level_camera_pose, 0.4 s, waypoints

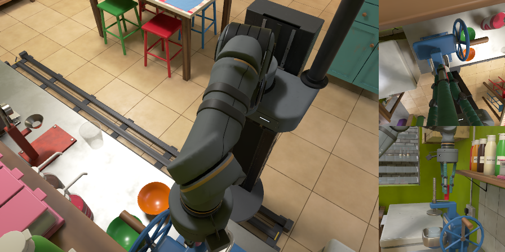R 20 606 171, 0 100 1, -99 0 10, 24. Camera 1853, 0 80 60, 100 -1 0
R505651293500600501401500510024

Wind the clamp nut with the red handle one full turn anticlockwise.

R520652290500600500401500510023
